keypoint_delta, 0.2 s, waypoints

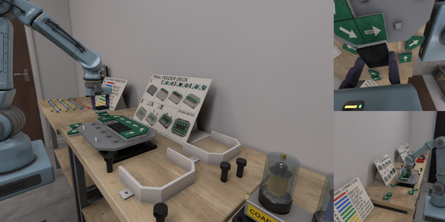R -321 187 757, -1 100 1, -70 0 -71, 54. Base. Camera 315, 1 26 97, 100 -2 0

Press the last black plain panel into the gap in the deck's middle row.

R536500462498500489506500507
